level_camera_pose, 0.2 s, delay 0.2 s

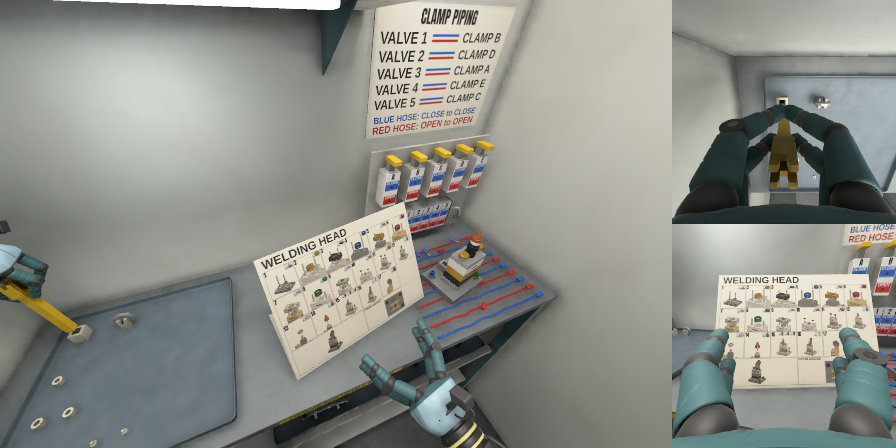R 114 462 206, -51 -7 86, 86 0 51, 112, tips 19 -66 131, 19 66 131, -19 66 131, -19 -66 131. L -662 426 312, -4 99 12, 94 0 35, 0, tips 19 6 130, 19 -5 130, -19 -13 131, -19 13 131. Base. Camera 1473, 0 62 78, 100 0 0
R528615301449493586586500551112t500500500i500500500m500500500r500500500 L335607328496599512594500535000t500500500i500500500m500500500r500500500 B500500500

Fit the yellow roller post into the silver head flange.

L336605327496599512594500535000t500490495i500517491m500519491r500482491
